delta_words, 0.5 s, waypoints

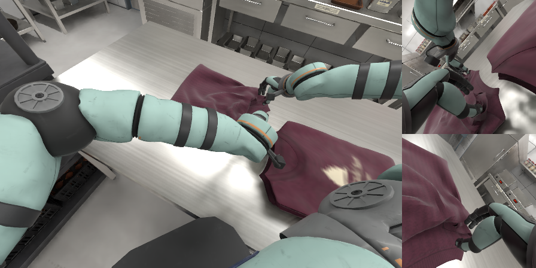R 259 406 429, -1 99 11, -9 -11 99, 32, tips 13 17 104, 18 62 106, 3 62 105. L 189 392 273, 13 96 23, -46 27 -85, 33, tips 13 -17 104, 18 -62 105, 4 -62 105. Base. Head -24 46. Camera 459, 7 84 54, 100 -8 0

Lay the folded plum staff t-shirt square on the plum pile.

R left 12 up 40 away 7 tipnear 1 ccw 5 open 6t500497500i500503500m500503500 L left 22 up 32 away 14 tipnear 2 ccw 9 tipleft 1 open 7t500504500i500497500m500497500 B500500500 E501500
